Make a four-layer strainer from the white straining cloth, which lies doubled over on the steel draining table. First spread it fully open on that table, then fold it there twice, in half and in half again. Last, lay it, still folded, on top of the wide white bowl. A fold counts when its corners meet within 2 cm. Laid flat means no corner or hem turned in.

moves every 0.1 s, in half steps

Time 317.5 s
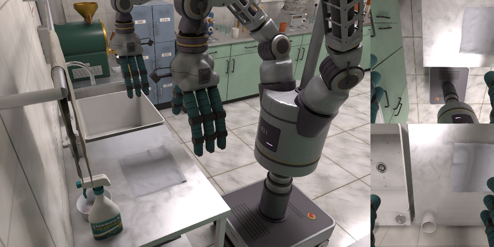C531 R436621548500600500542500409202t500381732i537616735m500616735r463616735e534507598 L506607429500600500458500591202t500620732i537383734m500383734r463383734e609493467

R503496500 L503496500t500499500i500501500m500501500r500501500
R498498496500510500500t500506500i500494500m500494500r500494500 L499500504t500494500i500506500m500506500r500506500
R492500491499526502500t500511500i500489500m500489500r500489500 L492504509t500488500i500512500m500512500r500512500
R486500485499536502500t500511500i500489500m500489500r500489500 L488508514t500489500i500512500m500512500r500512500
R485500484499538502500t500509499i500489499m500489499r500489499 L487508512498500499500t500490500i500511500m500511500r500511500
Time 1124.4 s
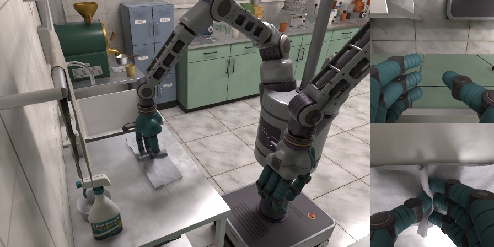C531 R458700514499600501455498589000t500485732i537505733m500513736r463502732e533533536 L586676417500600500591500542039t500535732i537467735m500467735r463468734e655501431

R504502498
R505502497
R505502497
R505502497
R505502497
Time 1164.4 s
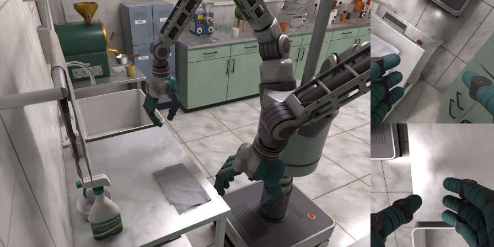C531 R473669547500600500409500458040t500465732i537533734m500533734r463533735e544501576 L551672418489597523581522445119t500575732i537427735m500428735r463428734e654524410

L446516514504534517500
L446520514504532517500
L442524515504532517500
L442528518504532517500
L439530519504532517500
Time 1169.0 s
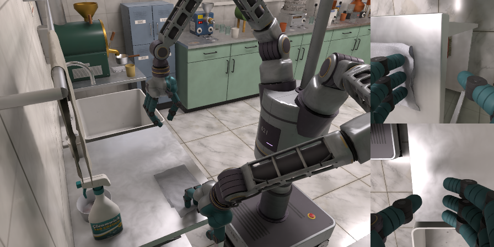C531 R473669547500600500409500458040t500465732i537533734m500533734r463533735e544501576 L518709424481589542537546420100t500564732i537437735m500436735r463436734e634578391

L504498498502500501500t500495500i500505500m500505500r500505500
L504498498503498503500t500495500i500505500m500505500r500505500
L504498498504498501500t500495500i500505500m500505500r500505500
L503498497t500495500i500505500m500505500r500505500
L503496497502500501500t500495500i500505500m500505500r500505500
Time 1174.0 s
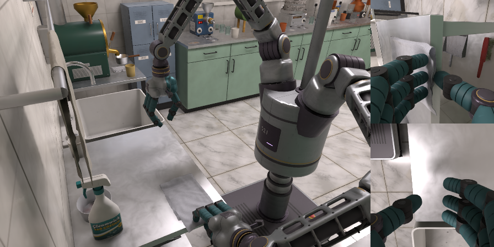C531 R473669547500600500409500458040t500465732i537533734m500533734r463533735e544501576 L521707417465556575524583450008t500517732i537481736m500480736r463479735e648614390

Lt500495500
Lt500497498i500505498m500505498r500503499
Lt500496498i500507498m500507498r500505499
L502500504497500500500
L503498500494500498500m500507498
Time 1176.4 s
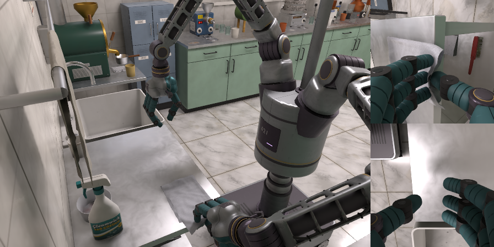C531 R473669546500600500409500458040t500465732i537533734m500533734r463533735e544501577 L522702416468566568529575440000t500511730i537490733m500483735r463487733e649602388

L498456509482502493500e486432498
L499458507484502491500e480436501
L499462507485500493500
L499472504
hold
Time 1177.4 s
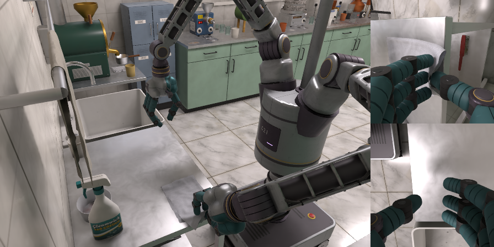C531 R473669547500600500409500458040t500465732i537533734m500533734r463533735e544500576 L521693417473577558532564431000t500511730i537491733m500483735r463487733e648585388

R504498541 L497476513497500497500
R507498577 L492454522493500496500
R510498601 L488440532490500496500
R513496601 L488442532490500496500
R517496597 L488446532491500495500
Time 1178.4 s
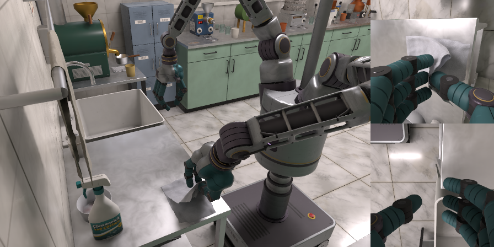C531 R481669592499600499410499457040t500465732i537533734m500533734r463533735e549494603 L515670431479587545537549421000t500511730i537491733m500483735r463487733e640558395

R539498608 L485454535490502496500
R539496608 L484452537491500495500
R539496605 L483454538490500494500
R540498604 L482454542487500494500
R538498594 L481456547485500493500
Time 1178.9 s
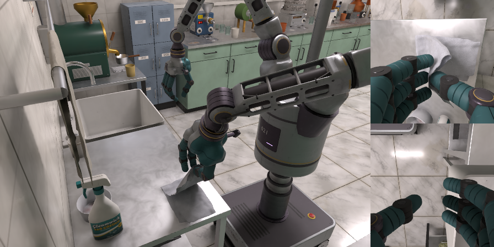C531 R491669620499600499410499457040t500465732i537533734m500533734r463533735e557492618 L510659441484592535539539417000t500511730i537491733m500483735r463487733e632544402

R533498579 L478458550485500493500
R521496550 L477462554484502491500
R512498523 L474468557481502491500e436464543
L469470560481500491500e430468548
L466472566481500491500e423472555
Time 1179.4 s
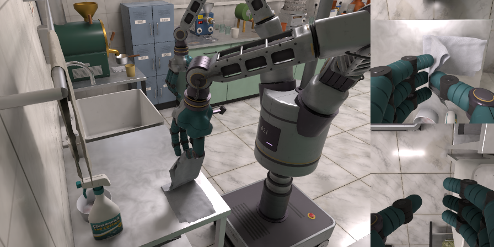C531 R495669629500600499409499458040t500465732i537533734m500533734r463533735e560491624 L503651455491598520542522412000t500511730i537491733m500483735r463487733e617532413

L464474572478502492500e415476561
L463476576477502490500e410484565
L460480577478500492500e407490568
L461486575478500492500e407498570
R503496500 L463494574480500493500e410504573
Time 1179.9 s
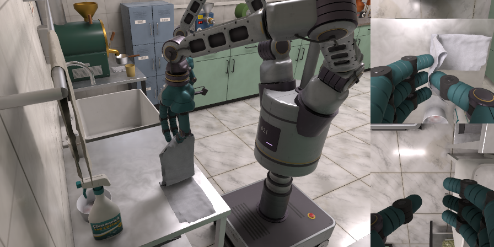C531 R495669629500600500410500457040t500465732i537533734m500533734r463533735e560491623 L493647474501600501542501409000t500511730i537491733m500483735r463487733e595528430

L464500572481502494500e412512574
L464508572482502493500e413520576
L464514572482500493500e413526578
L464520572483500496500e416532581
L465524571483502496500e422536583
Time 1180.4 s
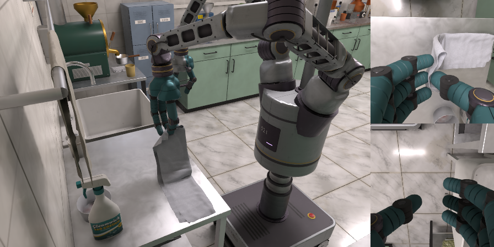C531 R495670629500600500409500457040t500465732i537533734m500533734r463533735e560491623 L483651493508599485542483411000t500511730i537491733m500483735r463487733e573533451

L467526569484502497500e425540586
L468530565484500497500e430542590
L469536560483500496500e433550593
L469544560483502496500e436558595
L470552559484502497500
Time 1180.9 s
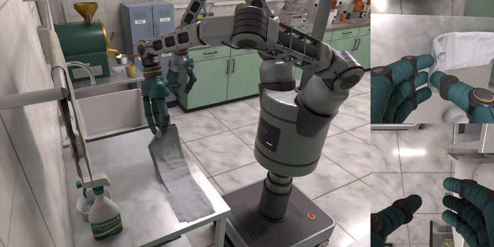C531 R495669629500600500409500458040t500465732i537533734m500533734r463533735e561491623 L474661510515594471540467414000t500511730i537491733m500483735r463487733e554545475

L473558556484502497500
L475560553484502497500
L476560548487502497500
L479558543490502499500
L483556535492502501500
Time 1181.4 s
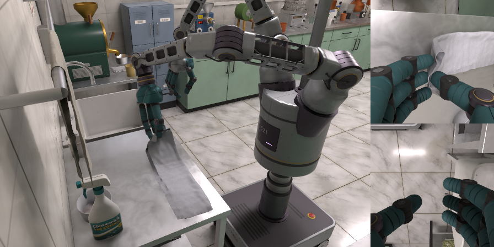C531 R495669629500600500409500458040t500465732i537533734m500533734r463533735e561491623 L468677522521589460538455419000t500511730i537491733m500483735r463487733e543564500

L485554532493502502500
L487552531493502502500
L486550528
L488552526496502502500
L490550521
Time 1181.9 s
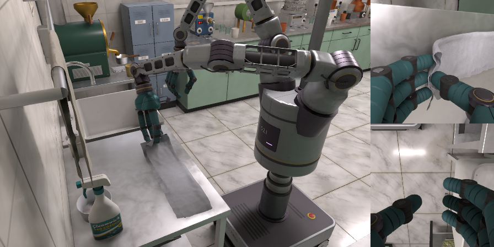C531 R495669629500600500409500458040t500465732i537533734m500533734r463533735e561491623 L464691530523587456537450421000t500511730i537491733m500483735r463487733e540581518

L493548518499504502500
L496528507
L500510500500502503500
hold
hold
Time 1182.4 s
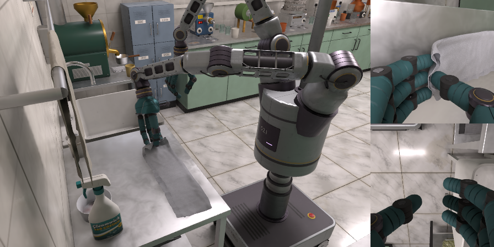C531 R495669629500600500409500457040t500465732i537533734m500533734r463533735e560491623 L463696532522587455536450421000t500511730i537491733m500483735r463487733e540588523

hold
hold
R503496497 L504498498
R504496495 L505498497
hold
hold
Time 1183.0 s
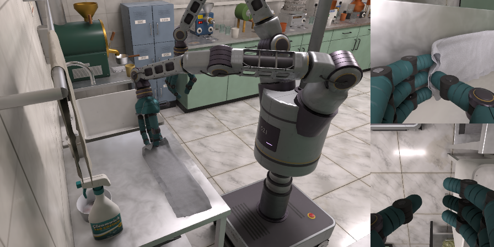C531 R495670629500600500409500457040t500465732i537533734m500533734r463533735e560491623 L463697532521587455536450421000t500511730i537491733m500483735r463487733e540587522

R504496498
hold
L504496498
L504496498499500502500
L504498498
L504502498
L504504498
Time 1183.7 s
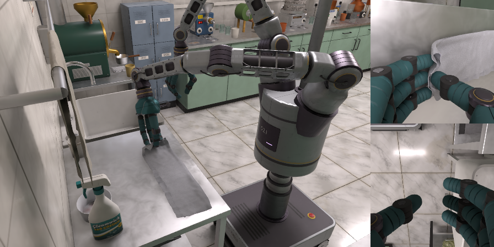C531 R495670629500600500409500457040t500465732i537533734m500533734r463533735e560491623 L463697532521587455536450421000t500511730i537491733m500483735r463487733e540587522

hold
Lt500498499i500497501m500505498r500498501
Lt500510501i500487502m500495499r500490502
Lt500522502i500480502m500486500r500482502
Lt500524501i500480501m500484499r500483501
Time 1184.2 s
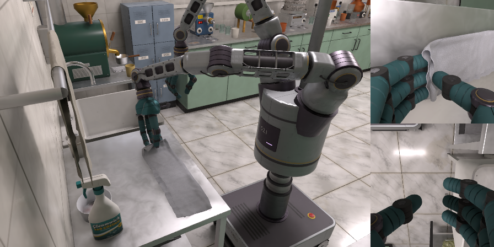C531 R495670629500600500409500457040t500465732i537533734m500533734r463533735e560491623 L463698532521587455536450421011t500519731i537480734m500479734r463478734e540587522

Lt500517501m500488500
Lt500508500m500495500
hold
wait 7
L503496500
L502496501
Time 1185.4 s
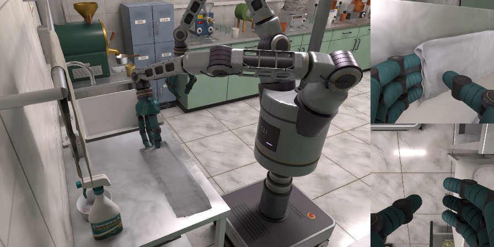C531 R495670629500600500409500457040t500465732i537533734m500533734r463533735e560491623 L463698532521587455536450421039t500535732i537467734m500467735r463467735e540588523

L500496506
L499494510
L497494513
L497492516500500503500
L497494516
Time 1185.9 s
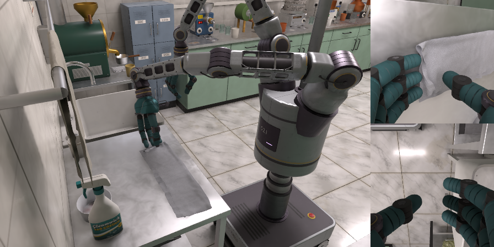C531 R495670629500600500409500457040t500465732i537533734m500533734r463533735e560491623 L461697535521587455537450421040t500535732i537467734m500467735r463467735e541590527

L498490514500500503500
L498486514503500503500
L497476513507500504500
L497464513512500505500e499472470
L498456511515500507500
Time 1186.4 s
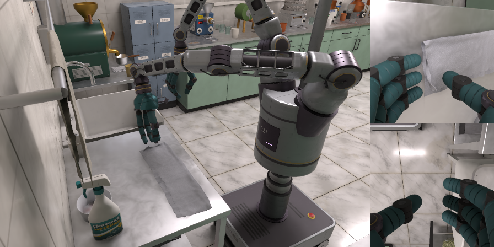C531 R495670629500600500409500457040t500465732i537533734m500533734r463533735e560491623 L459693539519589459538455419040t500535732i537467734m500467735r463467735e541587526

R503494497 L499452507518500507500
L502450504519500506500
R503496500 L503450497519500506500
L507450492517498504500
L510450482517498504500
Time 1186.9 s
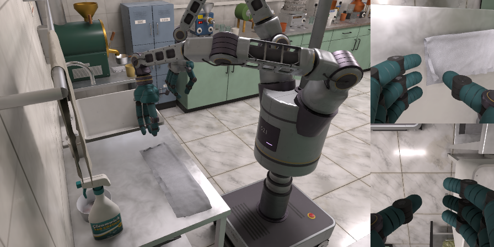C531 R495670629500600500409500457040t500465732i537533734m500533734r463533735e560491623 L459682540512595471540469414040t500535732i537467734m500467735r463467735e542570509

L514446475517498504500
L518444468517498504500e518454418
L520442465516500503500e522462416
L515456471511500502500e514478444
L509478487
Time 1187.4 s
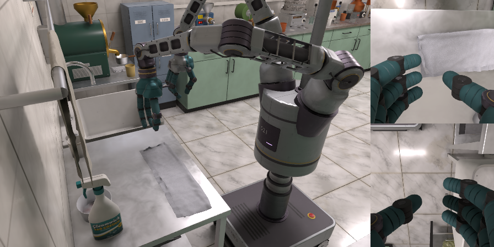C531 R495669629500600500409500458040t500465732i537533734m500533734r463533735e560491623 L462669534506598483541482411040t500535732i537467734m500467735r463467735e547555488

hold
hold
hold
hold
L504494495
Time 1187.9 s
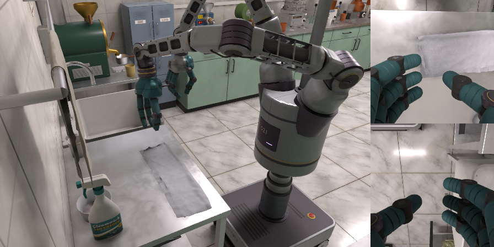C531 R495670629500600500409500457040t500465732i537533734m500533734r463533735e560491623 L462669534508598484542482411040t500535732i537467734m500467735r463467735e547556487

hold
hold
L501496498
hold
hold
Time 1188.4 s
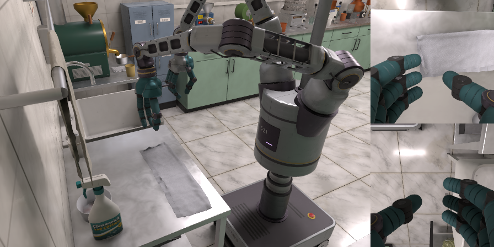C531 R495670629500600500409500458040t500465732i537533734m500533734r463533735e560491623 L462669533508598484541482411040t500535732i537467734m500467735r463467735e547556487

L504520477509500505500t500496500i500504500m500504500r500504500
L504546456519500509500t500490500i500509500m500510500r500509500
L504558440525500511500t500497500i500502500m500502500r500502500
R503494497 L502552449525500511500t500496499i500502500m500502500r500502500
L501546459521498510500t500498500i500502500m500503500r500502500
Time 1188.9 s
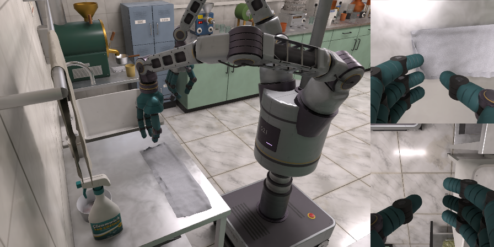C531 R495669629500600500409500458040t500465732i537533734m500533734r463533735e560491623 L461681523500600499542499409029t500529732i537472735m500472735r463472735e551557470

L503546466519498509500t500495500i500505500m500505500r500505500e518536428
L504542471516500506500i500505500m500505500r500505500e514538441
L504540474512500505500t500496500i500505500m500504500r500505500e510538455
L503534484507500504500t500497499i500502499m500502499r500502499
R504496501 L504532490t500498500i500502500m500502500r500502500
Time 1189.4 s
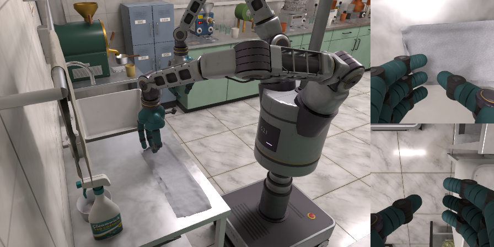C531 R495669629500600500410500457040t500465732i537533734m500533734r463533735e560491623 L461692518496599510542510410017t500524731i537478734m500479734r463478734e555565456

L501528496503500503500t500498500i500501500m500502500r500501500
L503526497502500501500t500495498i500503499m500503499r500503499
R503496497 L504522498t500500501i500501500m500501500r500501500
L503516500m500499500
L503514500t500502501r500499501
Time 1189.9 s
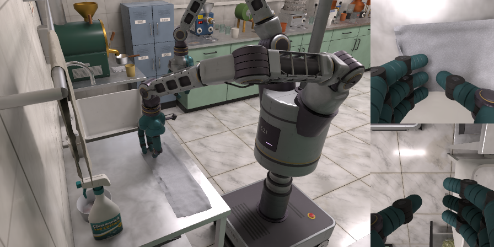C531 R495669629500600500409500457040t500465732i537533734m500533734r463533735e560491623 L461699517496599510542511410015t500523732i537479734m500480734r463480734e554568455

L503512500
L503510500
L503508500
Lt500502501
hold
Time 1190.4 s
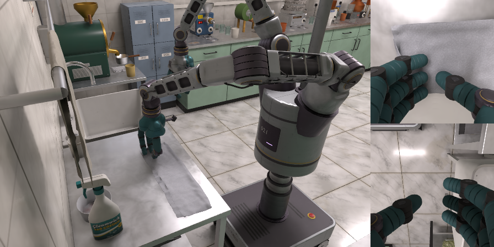C531 R495669629500600500409500458040t500465732i537533734m500533734r463533735e560491623 L461701517495599510542511410014t500521731i537479734m500479734r463479735e554569456

Lt500503501
Lt500504502
hold
L504506498504500501500t500504502
L504506498507500504500t500507502i500497500m500497500r500498500
L503506500t500508502
L503506503502500501500t500509502r500497500
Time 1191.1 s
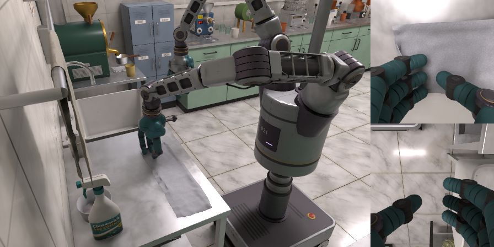C531 R495669629500600500409500458040t500465732i537533734m500533734r463533735e560491623 L461701518494599512542513410017t500523731i537478734m500477734r463478735e554569454

L500506506498500499500t500511502i500497500m500497500r500496500
L500508506t500511502r500497500
R503496500 L502508504498500499500t500513502i500495500m500496500r500496500
L503508503498500499500i500497500
L502508504498500499500t500514502i500495500m500495500r500495500
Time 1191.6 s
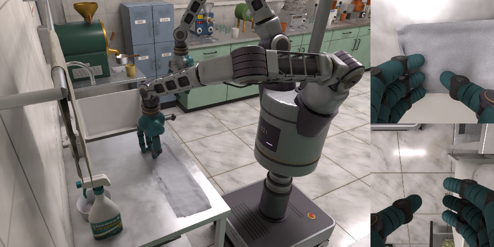C531 R495669629500600500409500457040t500465732i537533734m500533734r463533735e560491623 L460700519495599510542511410029t500531731i537473734m500473734r463473735e553570458

L503508503t500513502
L503508503498500499500t500515502i500495500m500495500r500495500
L502508501t500513502i500496500m500496500r500496500
L503508503t500514502i500495500m500495500r500495500
L503508500500500500500t500512502i500495500m500495500r500495500
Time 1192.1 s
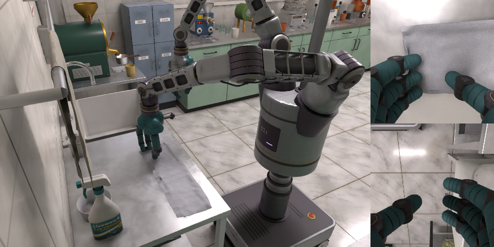C531 R495669629500600500409500457040t500465732i537533734m500533734r463533735e560491623 L459700521497600508542508410046t500541732i537467734m500467734r463467735e551570461

L502508501t500512502i500495500m500495500r500495500
L502508504t500512502i500495500m500495500r500495500
L503508503502500501500i500496500m500496500
L503508503t500511501i500495500m500495500r500495500
L503508503502500501500i500496500m500496500
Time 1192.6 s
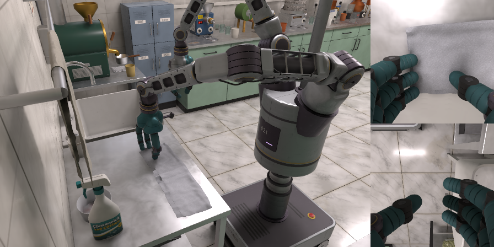C531 R495669629500600500409500457040t500465732i537533734m500533734r463533735e560491623 L458700522497600506542507410061t500549732i537460734m500460735r463460735e550570464

L503508503t500510501i500495500m500495500r500495500
L503508503502500501500
L503508503t500509501i500495500m500495500r500495500
L502508504503500500500
L502506504503500500500t500508500i500495500m500495500r500495499
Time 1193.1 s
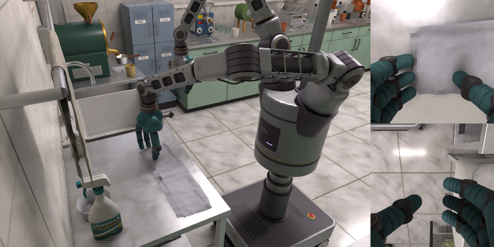C531 R495669629500600500409500457040t500465732i537533734m500533734r463533735e560491623 L458701523498600505542505410074t500556732i537453735m500453735r463453735e549570466

L502506504
L503506503t500507500i500495500m500495500r500495500
L503506503502500501500
L502506504t500507500i500495500m500495500r500495500
L502506504r500496500
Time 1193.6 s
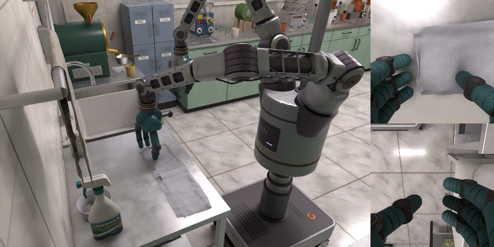C531 R495669629500600500409500457040t500465732i537533734m500533734r463533735e560491623 L457701525498600504542504409086t500562731i537447735m500447735r463447735e548571468

L503504503t500504501
L503504500t500501501
Lt500500501e502516489
Lt500498501
Lt500497501
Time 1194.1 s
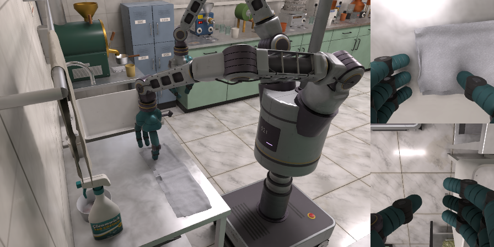C531 R495669629500600500409500457040t500465732i537533734m500533734r463533735e560491623 L457701525498600504542504409090t500563732i537445735m500445735r463445735e548571468

Lt500497501
Lt500496501
Lt500496500
Lt500495500
hold
Lt500496500
L503502500t500496500
L503496500
L503488500
